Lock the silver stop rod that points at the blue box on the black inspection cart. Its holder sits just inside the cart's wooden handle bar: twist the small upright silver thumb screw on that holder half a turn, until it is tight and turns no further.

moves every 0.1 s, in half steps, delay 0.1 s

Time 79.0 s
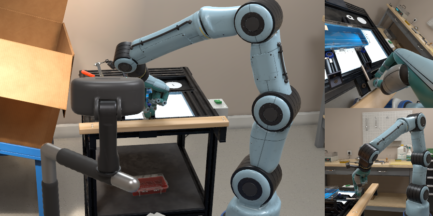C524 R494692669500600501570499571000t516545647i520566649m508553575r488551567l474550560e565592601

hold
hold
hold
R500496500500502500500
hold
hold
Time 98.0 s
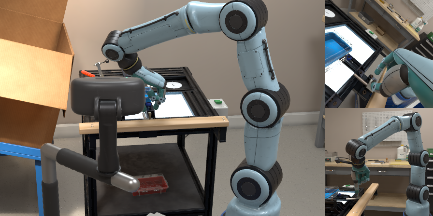C524 R494687670500600501594500535012t519535649i525577650m507552588r488548579l475547571e557592606

R501500498500476500500
R503500499500472500500
R503500499500468500500
R501502498500468500500
R501502498500468500500
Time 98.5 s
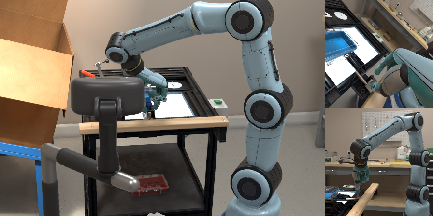C524 R494687669500600501586500551012t519535649i525577650m507552588r488548579l475547571e560591604

R501506498500468500500
R501506498500468500500
R501508498500468500500
R501508498500468500500
R501508498502468501500
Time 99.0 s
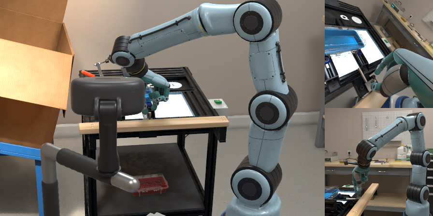C524 R494689669500600500573500568012t519535649i525577650m507552588r488548579l475547571e565591601

R501508498502468501500
R501510496502468501500
R501508496500468500500
R503508497500472500500
R501508498500478500500
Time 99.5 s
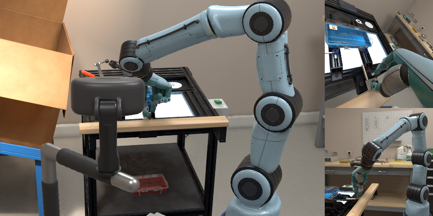C524 R494690668500600501556499583012t519535649i525577650m507552588r488548579l475547571e571591598

R502508501
R500510500
R500508500
R500506500500498500500
hold
